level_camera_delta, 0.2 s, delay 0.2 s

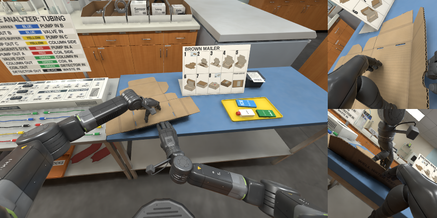R -10 575 341, -16 82 55, -22 -58 79, 96, tips 15 -12 123, 21 102 126, 4 106 125, -13 107 122, -28 104 102. L -62 582 488, 1 100 2, -58 2 -81, 96, tips 16 8 123, 21 -106 124, 4 -107 125, -12 -107 122, -28 -104 102. Base. Head -3 46. Camera 1398, 0 74 67, 100 0 0

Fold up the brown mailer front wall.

R504510485500500500500t500500500i500505498m499500500 L499505499499500501499t499500500i500500500m500500500r500500500l500500500 B500500500 E499500
